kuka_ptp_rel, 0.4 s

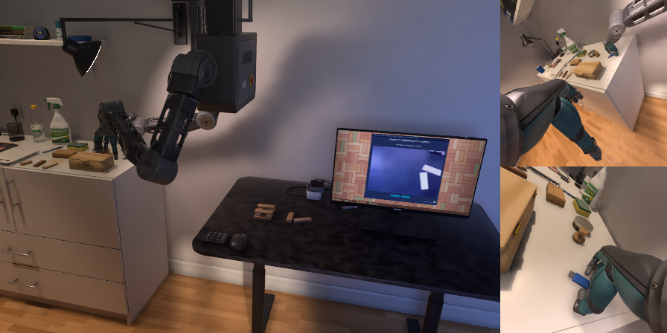R joints 21 12 -15 66 -10 -57 48, 624 -309 106, 0 0 -100, 86 -51 1, 19, tips 17 23 106, 17 70 108, 6 44 75, -10 40 66. L joints 6 31 -24 126 31 -77 4, 443 133 299, 0 0 -100, -82 58 -1, 96, tips 15 12 123, 21 -106 124, 4 -106 125, -13 -107 122. Torso joints 518. Base. Camera -449 1479 820, 21 -91 -35, -97 -23 2

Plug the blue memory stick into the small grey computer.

R: PTP_REL {A1 0.02, A2 -0.03, A3 -0.01, A4 -0.11, A5 -0.03, A6 0.07, A7 0.04}
R: GRIP(11.7)
R: SET_thumb({thumb_x 0.9, thumb_y 5.1, thumb_z -0.1})
R: SET_index({index_x 0.8, index_y -3.8, index_z 0.5})
